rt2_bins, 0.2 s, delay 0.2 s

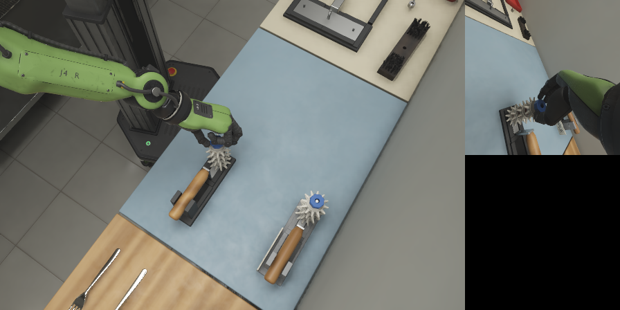R 323 -418 148, 13 -20 -97, 94 34 5, 29, tips 15 24 124, 24 68 125, 6 68 125, -10 40 66. Base. Camera 438 -731 916, -9 35 -93, 98 22 -1

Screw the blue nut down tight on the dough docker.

0 128 128 128 135 129 87 192 128 129 128 128 127 128 128 129 128 128 128 128 128 128 128
